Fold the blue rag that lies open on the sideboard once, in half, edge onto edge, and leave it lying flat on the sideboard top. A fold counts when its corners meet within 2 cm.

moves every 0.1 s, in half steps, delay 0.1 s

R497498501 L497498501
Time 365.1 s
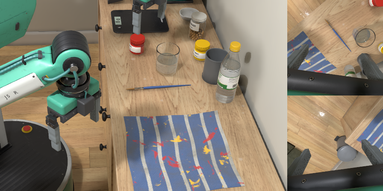C541 R471688433500600500562500579110e387671421 L513686549500600500562500579110e520671633

R499498504 L501498498
R500498506500498500495e502490501 L501498496500498500495e501492498
R504498514500496500500e502480501 L506500494501496498500
R508500521500492500493e504474501 L514500490499492497494e501484496
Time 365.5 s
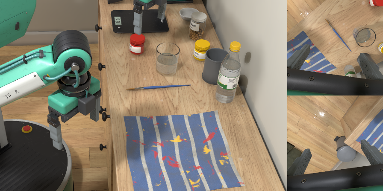C541 R471688434500600500561500579105e387670421 L514686548500600500561500579105e520670633

R511504531500490500500e509474505 L519504485498490499500e502482494
R515506538500488500493e513474506 L524504483498488499493e502476492
R519510546501486498500e518472510 L529510480501486498500e502476488
R524514552501484498491e519464512 L533514475499484496492e502476486
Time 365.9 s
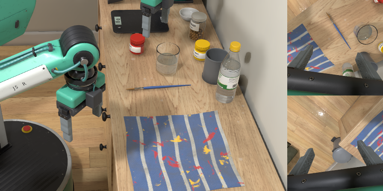C541 R475689441499600500555500584093e388665422 L519687545501600500555500584092e520666632

R525520554500482500500e526464517 L536520474499482496500e501478484
R529518560500480500491e531466520 L539520470499482497491e502474482
R530528564500480500500 L541530469499480497500
R531534567501480498490 L544534468499478496490
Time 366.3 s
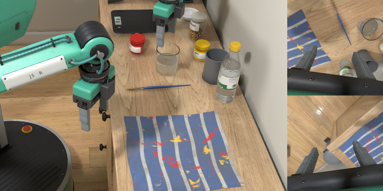C541 R481694453499600500542501591075e393657425 L527693539503600500543499590075e520661630

R533540567501478498500 L546540466499478496500
R531542568500476500491e547518530 L547542465497478495490
R531546568500478500500 L547544465497478497500
R532548571501478498494 L547548465499478497495
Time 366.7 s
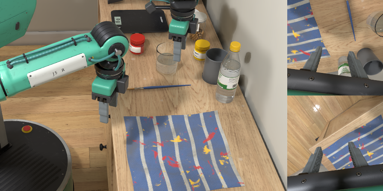C541 R488703468499600499527501596056e402660430 L538702531505600500527499596055e521663623

R531552568501478498500 L545552464499478496500
R531552568500478500500 L545554464499478496500e503518457
R530552564500478500500 L544554466497478495500
R529552562501478498500 L544556468497478495500
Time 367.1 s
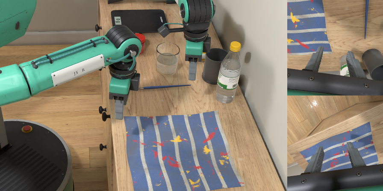C541 R496714483499600499511501599050e412666438 L548713524507600501511499599050e522667615

R524552558501480498500 L539554468499480496500
R522550555500482500500e535524541 L535550469499482496500
R520548550500484500500 L530544472499484497500
R520542544501486498500 L526542477499486497500
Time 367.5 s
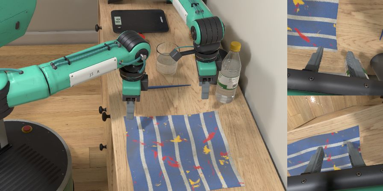C541 R501726495499600499496501600050e421671447 L557725517509600501496499600050e522672606

R518534537501488498500 L523536480499488497500
R513530531500490500500 L520530483499490497500
R509522524500492500500 L512522487499492497500
R505514516 L507514492
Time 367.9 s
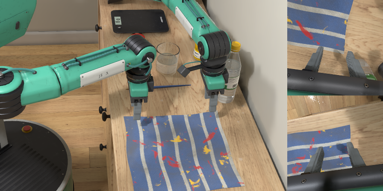C541 R505734503499600500488500599050e426676454 L562733513509600502488500599050e521676599

R499506508501498498500 L502506494501498498500e500498487
Re503500503
Le500500494
Re503492505
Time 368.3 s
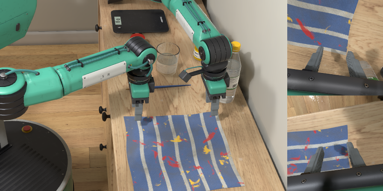C541 R506735504500600500486500599050e427678455 L563735512510599502486499599050e521676597

Le499510496
R500494500e503494505
Le497512495
hold
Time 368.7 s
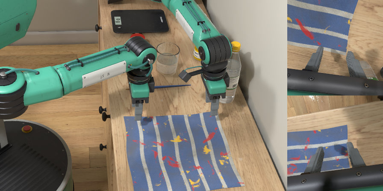C541 R506735504500600500486500599050e427677455 L564735512510599502486499599050e521676597

L495502503
hold
hold
L496496499
R496496499 L494494500
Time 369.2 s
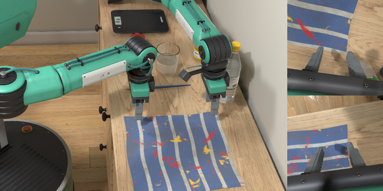C541 R506735504500600500486500599050e427677455 L563735512510599502486500599050e521676598

hold
hold
hold
R496508499 L498508499
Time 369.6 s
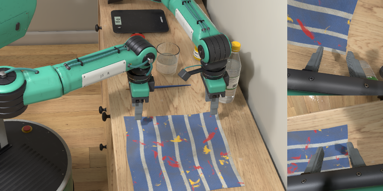C541 R506735504500600500486500599050e427677455 L563734512510599502486500599050e521676598

R496520499 L499520497499500502500
R497528497 L499528497
R499532497 L499530497499500502500
R497532497 L499530497
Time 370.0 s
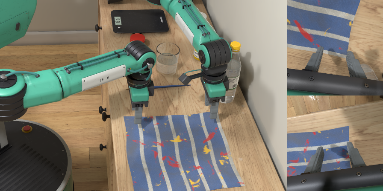C541 R506740504500600500486500599050e426679455 L563739512509600502486500599050e521678597

R497528497 L500528500499500502500
R497522497 L500522500
R496516499 L498518499499500502500
R496510499 L496514499
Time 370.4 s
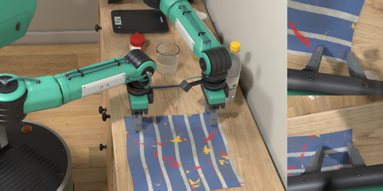C541 R506746503500600500486500599050e426682455 L564745512508600501486500599050e520681596

R496508499 L496510501
R498506499 L497506501
R498506499 L497506501
hold
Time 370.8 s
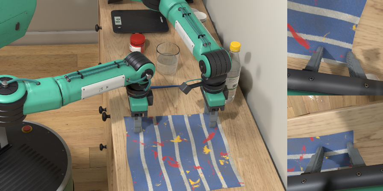C541 R506747503500600500486500599050e426684455 L564747512507600501486500599050e520683596

hold
R498506499500500500495 L497506501500500500495
hold
hold
hold
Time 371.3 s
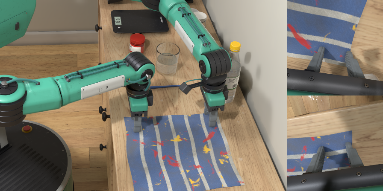C541 R506747503500600500486500599045e426684455 L564747512507600501486500599045e520683596

R496506499497500501495 L497506501500500500495
hold
R498506499500500500500
hold
